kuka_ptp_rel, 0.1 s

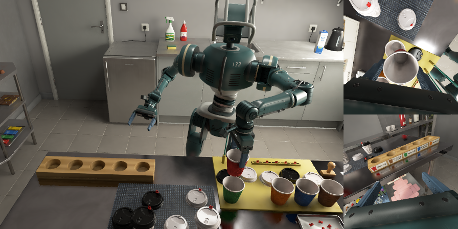R joints -48 33 20 132 13 -22 26, 361 -368 86, 93 -1 -38, 0 -100 1, 110. L joints 100 29 -98 70 -81 90 -18, 568 182 216, 0 0 -100, -85 -52 0, 83. Torso joints 502. Base. Camera 1426 235 898, -80 -31 -52, -38 93 3

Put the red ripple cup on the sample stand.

R: PTP_REL {A1 -0.07, A2 -0.18, A3 0.00, A4 0.26, A5 -0.16, A6 -0.12, A7 -0.06}
L: PTP_REL {A1 0.04, A2 0.30, A3 0.02, A4 0.32, A5 0.00, A6 -0.05, A7 0.03}
L: GRIP(81.0)
SET_base({forward 7.3, left -9.5, turn_left -2.49})
